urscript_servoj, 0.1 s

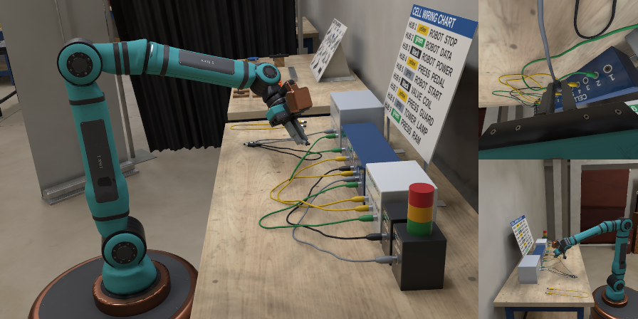R joints -21 -7 115 -45 60 84, 649 79 94, 48 -47 -74, 70 72 0, 13. Base. Camera 674 -1350 608, -14 92 -37, 99 12 -8
servoj([-0.3679, -0.1157, 1.9986, -0.7863, 1.0531, 1.4730])
rq_move(224)
set_base([0.000, 0.000, 0.0000])

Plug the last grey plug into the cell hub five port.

servoj([-0.2668, -0.1562, 2.0397, -0.7402, 0.8467, 1.2167])
rq_move(255)
set_base([0.000, 0.000, -0.0002])
